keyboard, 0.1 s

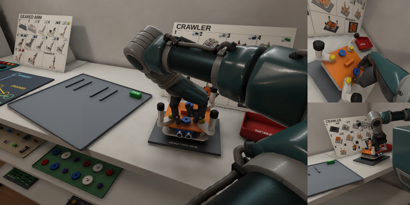R 87 297 393, 0 100 0, 99 0 12, 18, tips 15 24 124, 15 70 125, 6 43 73, -10 40 66, -21 39 59. Camera 377, -1 53 85, 100 1 0

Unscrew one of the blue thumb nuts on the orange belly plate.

> x5 thumb 0 4 0 index 0 -4 0
